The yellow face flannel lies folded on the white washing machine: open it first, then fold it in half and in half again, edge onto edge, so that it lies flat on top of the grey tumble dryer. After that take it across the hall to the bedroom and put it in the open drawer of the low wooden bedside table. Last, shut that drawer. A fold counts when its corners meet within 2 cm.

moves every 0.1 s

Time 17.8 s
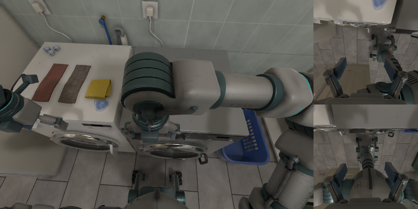C561 R500591280501600500600499496096e578552275 L418600288500600500600500497096e366582241 E502561

R501499499 L501498499
R501496498e497505508 L501495498
R501489497501500500500e494510517 L501489497501500500500e501490497
R501481497e492509520 L501481497e501482496
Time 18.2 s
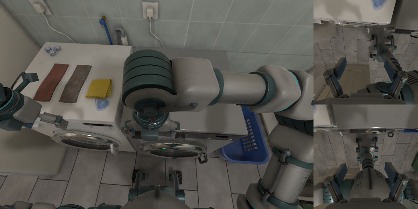C561 R500591282501600500600499496096e577556280 L418599290500600500600500497096e367583243 E502561

R501475497e490505518 L501474497e502478499
R501470498e488501514 L502469498e503476501
R502476499e491498510 L502475499e502479501
R502479500e493495507 L501479500e501480500
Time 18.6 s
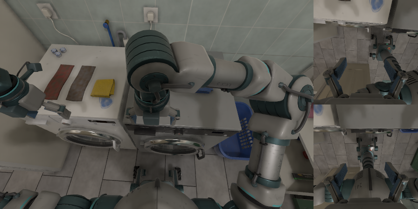C561 R500590290501600500600499496096e574566294 L419598298500600500600500497096e368583251 E502561

R501480499e493493505 L501479499e500480499
R501478499e492493505 L501477499e501479500
R501478500e491494505 L501477500e501479501
R501480501e493494505 L501480500e501480501
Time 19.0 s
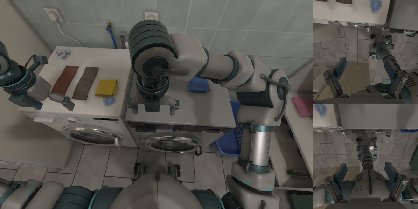C561 R500591298501600500600499497096e571572304 L419599306500600500600500497096e368584258 E502561

R501486500e497492503 L501486500e500482499
R501494500499500500500e500495501 L501494500500500500500
hold
hold
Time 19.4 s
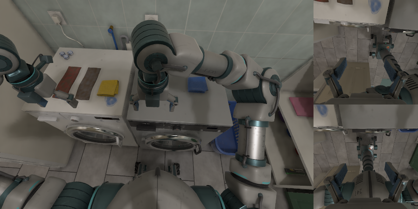C561 R500593301501600499600499496096e571575307 L419602309500600500600500497096e368584260 E502561

hold
hold
hold
B503508498
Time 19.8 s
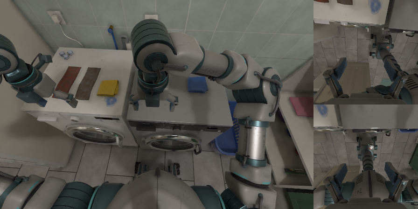C561 R500593301501600499600499497096e571574307 L419601309500600500600500497096e368584260 E502561

B508522495
B514536492
B517543491
L489502501 B516541492
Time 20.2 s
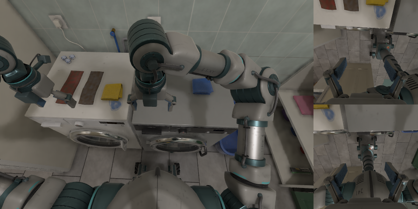C561 R498593301501600499600499497096e569574306 L416601309500600500600500497096e367584258 E502561

B511530494
B505513497
hold
hold
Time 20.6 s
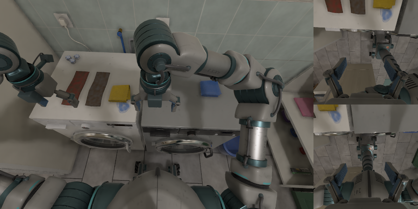C561 R504593301502600499600498496096e577574307 L422602309501600500600499497096e374583261 E502561

hold
hold
hold
hold
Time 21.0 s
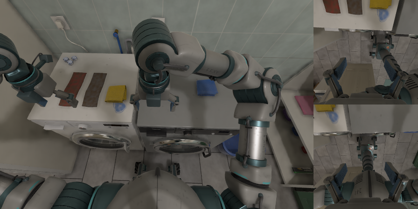C561 R500593301501600499600499497096e570574307 L418601309500600500600500497096e367583260 E502561

hold
hold
L503498499
R504499499 L505500501500501500493 B500500500
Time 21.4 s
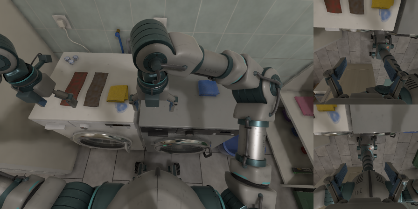C561 R501593301501600499600499497096e572574307 L419602309501600500600499497096e369584260 E502561

L511514511500505500500
L516529522500510501486
L519537528500513501500
L519538529501513500493
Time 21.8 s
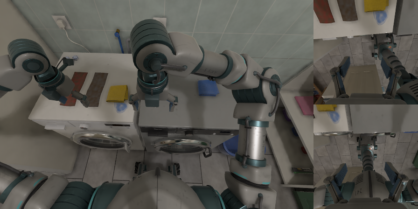C561 R500593301501600499600499497096e571574307 L425614319500600499598500482080e370584266 E502561

L519537528501513499500e509502521
L519537527501513500493
L520537528501513500500
L520538529501513499493
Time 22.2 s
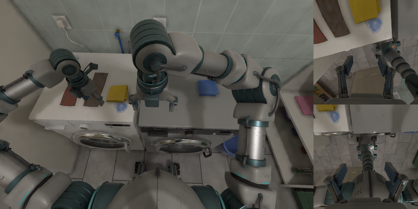C561 R500593301501600499600499497096e571574307 L433631331500600499593500464066e375585276 E502561

L520538529501513499500
L519538528502513500492e517506527
L520537528502513500500
L520537528501513500493
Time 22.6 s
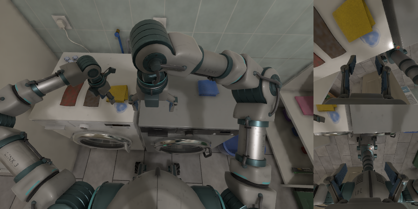C561 R500593301501600499600499497096e571574307 L441648344500600499585500447050e382588288 E502561

L520538529501513500500
L518535527502512499500
L512521516502508499500
L504506505
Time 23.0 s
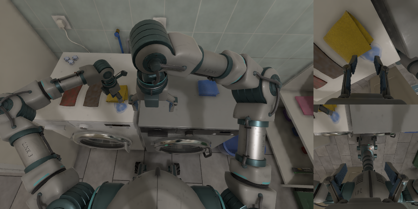C561 R500593301501600499600499497096e570574306 L446660352500600499576500435046e390594297 E502561

R501498497
hold
hold
hold
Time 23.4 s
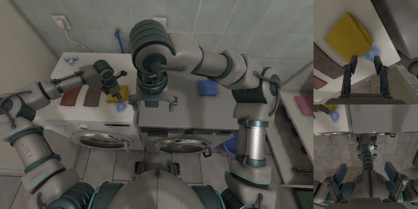C561 R500593301501600499600499497096e570574307 L446660353500600500576500435046e390594298 E502561

L502497499
L502496498
hold
hold
hold
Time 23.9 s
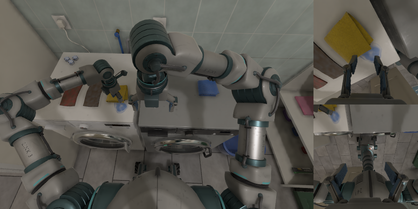C561 R500593301501600499600499497096e571574307 L447660353500600500576500435046e390594298 E502561

L507509502e509501508
L512518504
L511520504
L506516502500500500490
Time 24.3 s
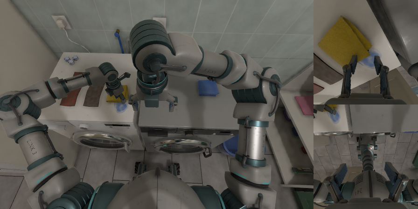C561 R500593301501600499600499497096e570574307 L450666354500600500576500436046e393595301 E502561

L502507500
L499499499500500500481
L499496500
L499496501500500500490
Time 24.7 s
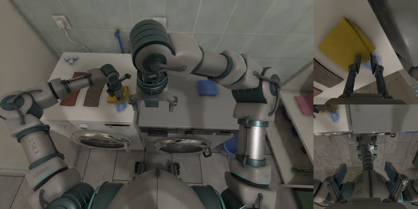C561 R500593301501600499600499497096e571574307 L450668355500600500576500436027e393596301 E502561

L499496501
L499496500501500500491
L499497500
L500497500500500500495
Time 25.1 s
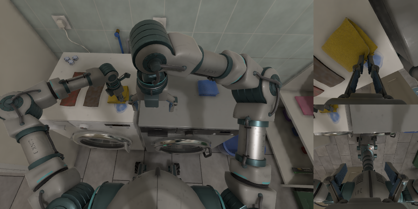C561 R500593301501600499600499497096e570574307 L449667355500600501576500435010e393596301 E502561

L500498500500500500495
L500499500
hold
L500498499
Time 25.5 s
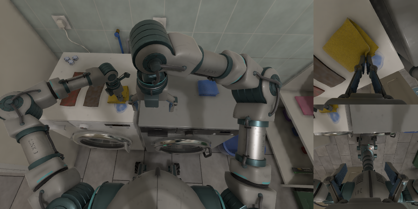C561 R500593301501600499600499497096e571574307 L448667356500600500576500435003e393596301 E502561

hold
hold
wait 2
R504504502496505504500e512504500 L500485500502496500500
R508509506492510508500e526507499 L499471501504493499500
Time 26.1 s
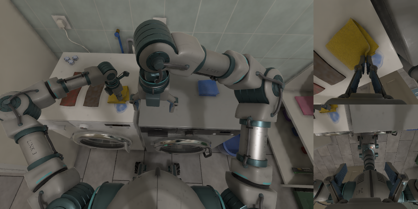C561 R501594302498600495600502492096e573574306 L448663356501600502579501438003e393595300 E502561

R511510508491513510500e531507497 L500465502506491498500
R510510507490513510497e532508496 L500466502506491498500
R509510507490513510500 L499466502505492499500
R509510508490513510497 L498465502506491499500
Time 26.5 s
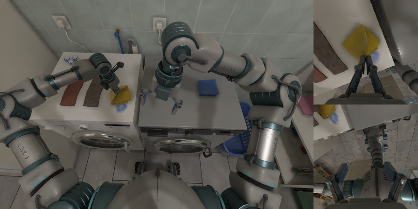C561 R504599305481597483595514471092e586578305 L447649357502599511586504449003e389590296 E502561

R509510508491512509500 L499467502506491498500e498486492
R508510508491512509500 L500467501505491498500
R508510507491513510500 L501466500505491499500
R509510507491513510500 L502467499506491499500
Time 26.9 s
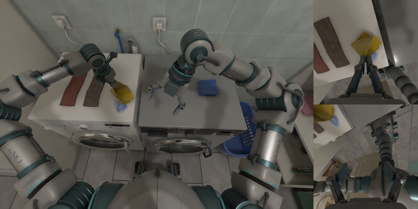C561 R507604309464590476585521452092e596588305 L447635358503598520592505462003e388584292 E502561

R509509507490512510500 L505467498506491498500
R509509507490512509500 L507468497506491498500
R508509508491513509500 L509468495506491498500
R508509508491513510500 L510468494506491499500e506484496
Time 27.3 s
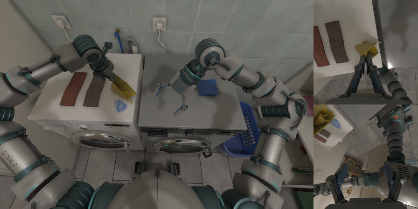C561 R510609313447580472571524434092e606597302 L450622357502596529597505475003e388579289 E502561

R508509507491512510500 L512468493506491499500e508482496
R509509507491512510500 L514469492506490498500e508484497
R508509507490513510500 L514469491506490498500e508485497
R508508508490513509500 L514469491506491498500e510484497
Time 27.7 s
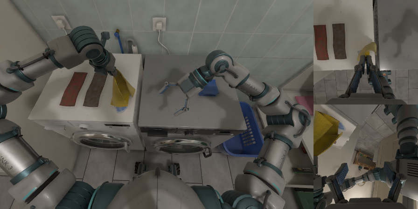C561 R513613316431567473553522418092e615607297 L455609354500593538599504489003e391572287 E502561

R508508508491512509500 L515469491506491498500
R508508508491512510500e518516484 L514470491506491498500
R507509508491513510500 L514472491506491498500
R506511509491513509500 L513476491506491498500
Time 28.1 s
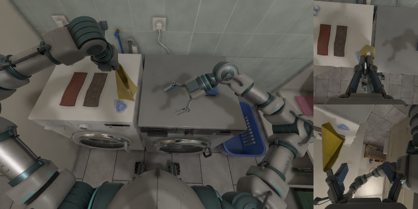C561 R516618321418553479534516407092e623614290 L461597351497589546600502503003e395565285 E502561

R501515512491511509500 L512485492505492499500
R495520517492510508500 L510494494504494499500
R488527524493509507500 L508504496
R482532528494508506500 L506512496
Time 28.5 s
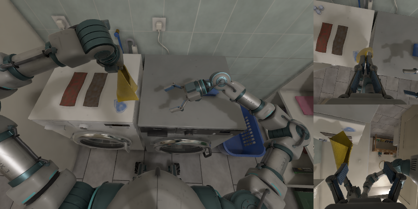C561 R513628329410541486519508402092e624622288 L465597349495587550599500510003e397562285 E502561

R479535530495508505500 L506520496
R478536531495508505500 L505523496
R478536531495508506500 L505523496e502504505
R480534528496508505500 L505522496
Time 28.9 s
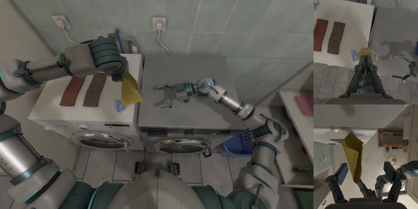C561 R504644343406533493508501400092e616633293 L467607347495587550599500510003e398563287 E502561

R487521517498505503500 L503513496
hold
R499498499500501500500
hold
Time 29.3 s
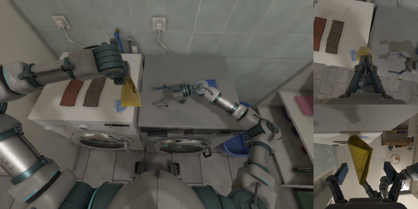C561 R502648345405531495505499400092e613637294 L468609347495587550600500510003e398564288 E502561

hold
hold
hold
R500497498
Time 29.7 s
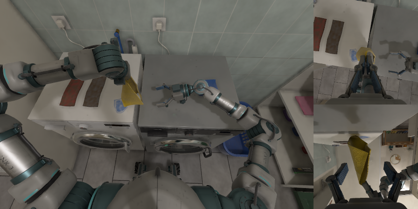C561 R502648345405531495505500400092e613637294 L468609347495587550600500510003e398564288 E502561

R500496498 L499499499
hold
hold
hold
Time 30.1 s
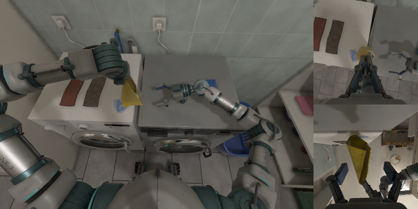C561 R502647345405531495505500400092e614637294 L468609347495587550600500510003e398564288 E502561

hold
hold
hold
hold
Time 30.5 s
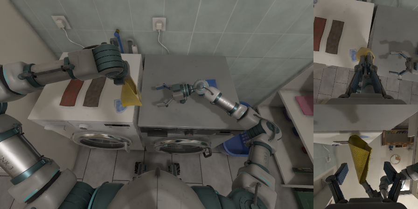C561 R502647345405531495505500400092e613637294 L468609347495587550600500510003e398564288 E502561

hold
hold
hold
hold
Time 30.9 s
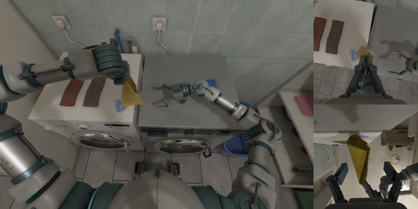C561 R502647345405531495505500400092e613637294 L468609347495587550600500510003e398564288 E502561

hold
hold
hold
hold
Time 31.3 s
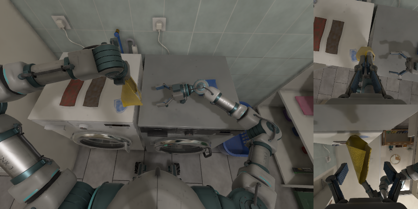C561 R502647345405531495505500400092e613637294 L468609347495587550600500510003e398564288 E502561

hold
hold
hold
hold
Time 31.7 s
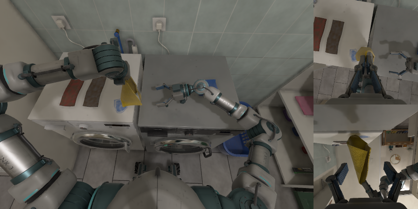C561 R502647345405531495505500400092e613637294 L468609347495587550600500510003e398564288 E502561

hold
hold
hold
hold
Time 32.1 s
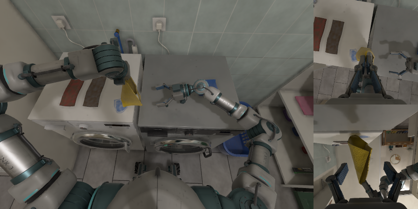C561 R502647345405531495505500400092e613637294 L468609347495587550600500510003e398564288 E502561

hold
hold
hold
hold
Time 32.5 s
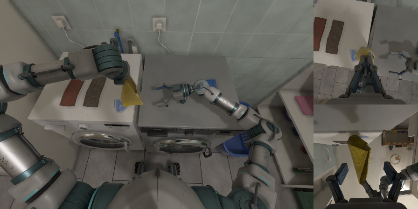C561 R502647345405531495505500400092e613637294 L468609347495587550600500510003e398564288 E502561

hold
hold
hold
hold
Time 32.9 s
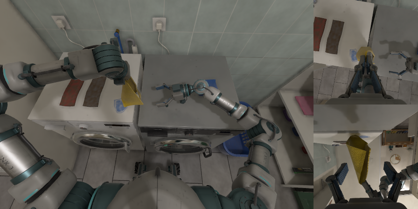C561 R502647345405531495505500400092e613637294 L468609347495587550600500510003e398564288 E502561

hold
hold
hold
hold
R483489490500501499473e495489507
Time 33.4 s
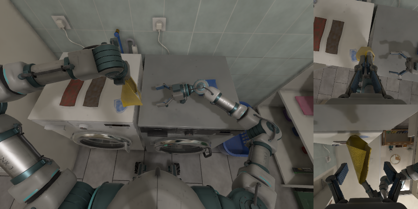C561 R502647345405531496505499400092e613637294 L468609347495587550600500510003e398564288 E502561

R466480482500503498460
R459477478501504497460 L499498498
R461481481500503498466
R464491488500502499500
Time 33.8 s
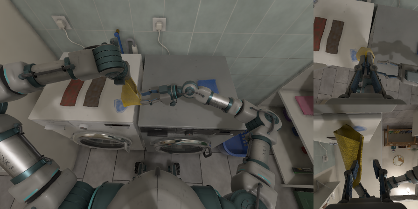C561 R485639338406534499500500400042e609627301 L468610347495587550600500510003e398564288 E502561

R469503495
R480512497
R491516496
R501519495
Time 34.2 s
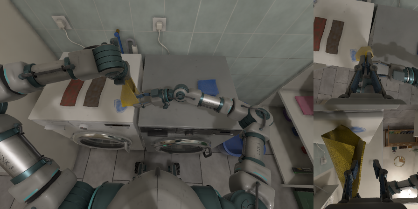C561 R478645337406535500500500400042e603627305 L468610347495587550600500510003e398564288 E502561

R507521493
R510522494
R509520495500500500486
R506512498
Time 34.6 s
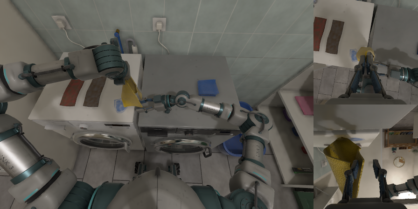C561 R481654335406534500500499400034e605633302 L468609347495587550600500510003e398564288 E502561

R502503501500500500475
R500499503
R500498503500500500481
R500498504
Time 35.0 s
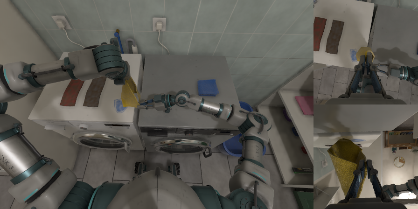C561 R481655336406534500500500400003e605635301 L468609347495587550600500510003e398564288 E502561

R500499504
hold
hold
hold
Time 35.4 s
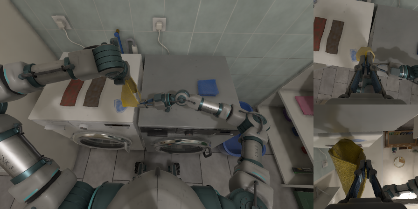C561 R481655337406534500500500400002e604635302 L468610347495587550600500510003e398564288 E502561

hold
R501498499
hold
hold
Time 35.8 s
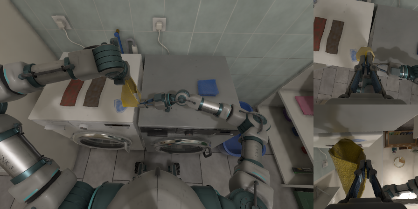C561 R481655337406534500500500400002e604635302 L468610347495587550600500510003e398564288 E502561

hold
hold
hold
hold
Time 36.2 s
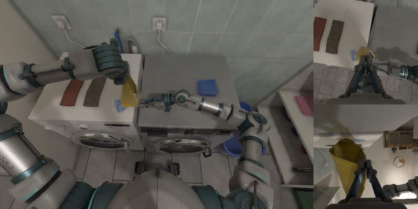C561 R481655337406534500500500400002e604635302 L468610347495587550600500510003e398564288 E502561

hold
hold
R510492497500500494500e506479502 L505499496496494496500
R519485495500501489500 L509499493493488492500
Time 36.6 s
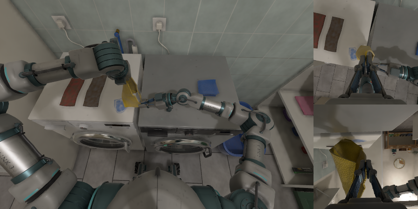C561 R484653337408539500499500400002e606632302 L469610346496589546599497516003e399564288 E502561

R524481495500501486500 L512499491491486490500
R524482494500500486500 L512500491491486490500
R523483495500500486500 L511500491491486490500
R523484495499500486500 L511500491491486490500
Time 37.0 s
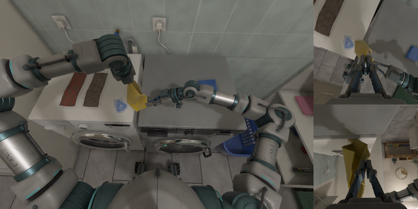C561 R494646335418557501498500400002e611615300 L474610343501594534592486537003e401564290 E502561

R523482494499500486500 L511499492490486490500
R523482494500500486500 L511499492490486490500
R524483495500500486500 L511500492491486490500
R523483495499500486500 L511500491491486490500e503501503
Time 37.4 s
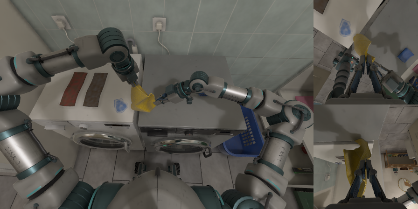C561 R504639333431572501498500400002e614604297 L478610340509597521579480558003e403565292 E502561

R523483495499500487500 L511499491491487490500
R523483495500500487500 L510499492491487490500
R523482495500500486500 L510500492491486490500
R523482495499500486500 L511499492491486490500
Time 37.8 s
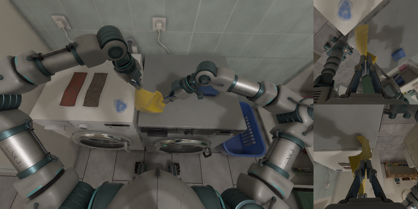C561 R514632332446584501498500400002e615595295 L483611337520597511563479575003e403566293 E502561

R523483494499500486500e497478495 L511499491491487490500
R523483495500500486500 L511499492491487490500
R523482495500500486500 L510499492491486490500
R523482495499500486500 L510499492491486490500
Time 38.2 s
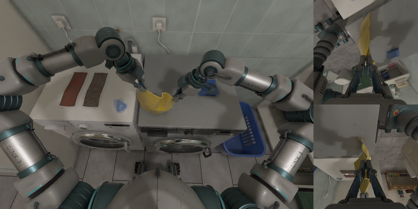C561 R525625330463593501497500400002e614586292 L488611334533594503543482588003e401568294 E502561

R523482495499500486500 L511499492491486490500
R523482495499500486500 L511498492491486490500e496504500
R524483494500500486500 L510499492491487490500e495504499
R524483494500500486500 L510499492491487490500
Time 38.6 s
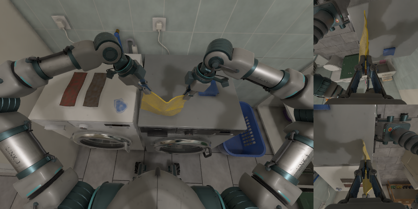C561 R535618328482598501497500400002e613579289 L493611331546589498522490597003e399569293 E502561

R522483495499501486500 L511500493491486490500
R521486498499501486500 L510502495491487490500
R516501507500500489500 L507512505493490493500
R510517517500500494500e494504508 L505523516496494496500
